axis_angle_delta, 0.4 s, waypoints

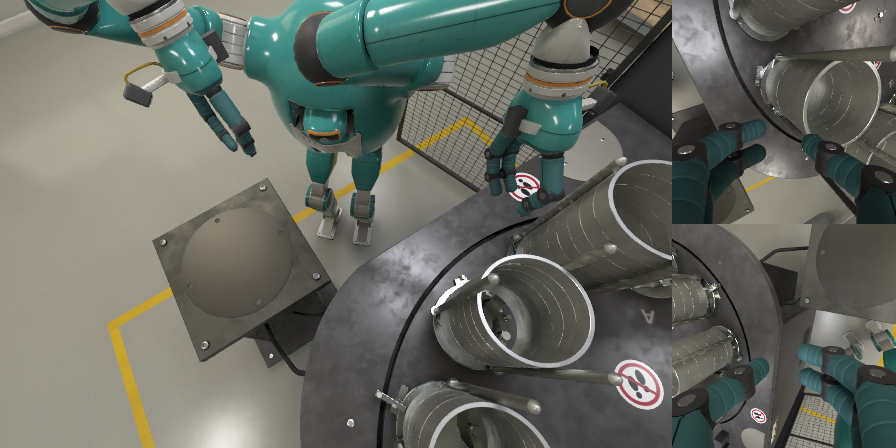R 422 -26 489, 21 31 -93, -52 -76 -37, 24, tips 0 -21 145, 12 20 147, -12 20 147. L 417 368 458, 33 15 -93, 82 43 37, 29, tips 0 24 146, 12 -23 146, -12 -23 146. Camera 668 199 853, -37 -15 -92, -23 97 -6

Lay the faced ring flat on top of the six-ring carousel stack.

right position: 0.0 0.0 -0.1; gripper: 2.4; thumb: 0.0 0.0 0.0; index: 0.0 0.0 -0.1; middle: 0.0 0.0 0.0
left position: -3.4 -1.8 2.0; rotation: -0.37 0.93 -0.01 0.3; gripper: 2.9; thumb: 0.0 0.0 0.0; index: 0.0 -0.1 0.0; middle: 0.0 0.0 0.0
